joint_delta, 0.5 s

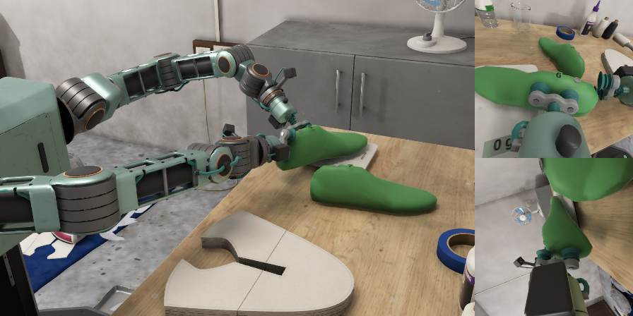R joints 93 -22 78 59 4 5 10, 538 409 104, 29 93 -21, -6 -20 -98, 40. L joints 148 96 47 111 45 -5 87, 542 483 97, 80 -33 -50, -38 -93 0, 0. Torso joints 450. Camera 944 -610 637, -42 78 -46, 89 45 -4

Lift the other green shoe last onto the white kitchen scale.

R477492484487481500490500 L487510479503464512488500
